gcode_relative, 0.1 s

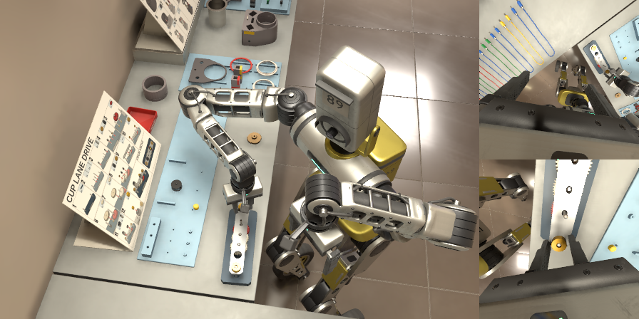R 280 -128 80, 0 0 -100, 97 -25 0, 36. L 331 231 474, 0 0 -100, 0 -100 0, 110. Base. Camera 714 584 1482, -30 -50 -81, -85 52 -1

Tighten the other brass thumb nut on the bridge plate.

T1 G91 G1 X0.0 Y0.0 Z0.0 A0.0 B0.0 C-1.8 S0.0
